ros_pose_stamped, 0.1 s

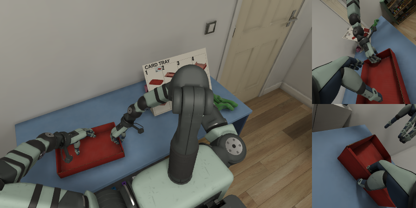R 476 56 20, 0 0 -100, 10 99 0, 2, tips 13 35 104, 17 49 105, 4 49 105, -10 55 102. L 449 212 143, 9 -15 -98, -45 87 -18, 81, tips 13 11 103, 18 -89 104, 3 -90 105, -11 -90 102. Base. Camera -152 192 911, 62 -34 -71, -48 -88 0
right_pose: {position: {x: 0.4763, y: 0.0564, z: 0.0203}, orientation: {x: -0.051, y: -0.999, z: -0.002, w: 0.000}}
right_gripper: {position: 0.0020}
right_thumb: {thumb_x: 0.0130, thumb_y: 0.0345, thumb_z: 0.1036}
right_index: {index_x: 0.0173, index_y: 0.0490, index_z: 0.1050}
right_middle: {middle_x: 0.0037, middle_y: 0.0493, middle_z: 0.1051}
right_ring: {ring_x: -0.0102, ring_y: 0.0547, ring_z: 0.1018}
left_pose: {position: {x: 0.4490, y: 0.2118, z: 0.1426}, orientation: {x: -0.237, y: 0.967, z: -0.086, w: 0.027}}
left_gripper: {position: 0.0806}
left_thumb: {thumb_x: 0.0132, thumb_y: 0.0108, thumb_z: 0.1030}
left_index: {index_x: 0.0177, index_y: -0.0891, index_z: 0.1042}
left_middle: {middle_x: 0.0033, middle_y: -0.0899, middle_z: 0.1050}
left_ring: {ring_x: -0.0106, ring_y: -0.0899, ring_z: 0.1024}
base: {forward: 0.0000, left: 0.0000, turn_left: 0.000}

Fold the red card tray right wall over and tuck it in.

right_pose: {position: {x: 0.4631, y: 0.0453, z: 0.0209}, orientation: {x: -0.039, y: -0.999, z: -0.002, w: 0.001}}
right_gripper: {position: 0.0004}
right_thumb: {thumb_x: 0.0146, thumb_y: 0.0480, thumb_z: 0.0983}
right_index: {index_x: 0.0173, index_y: 0.0396, index_z: 0.1016}
right_middle: {middle_x: 0.0040, middle_y: 0.0452, middle_z: 0.1035}
right_ring: {ring_x: -0.0102, ring_y: 0.0535, ring_z: 0.1019}
left_pose: {position: {x: 0.4400, y: 0.2169, z: 0.1471}, orientation: {x: -0.282, y: 0.953, z: -0.101, w: 0.036}}
left_thumb: {thumb_x: 0.0131, thumb_y: 0.0107, thumb_z: 0.1031}
left_index: {index_x: 0.0178, index_y: -0.0890, index_z: 0.1045}
left_middle: {middle_x: 0.0032, middle_y: -0.0903, middle_z: 0.1054}
left_ring: {ring_x: -0.0105, ring_y: -0.0904, ring_z: 0.1025}
base: {forward: -0.0001, left: 0.0000, turn_left: 0.000}
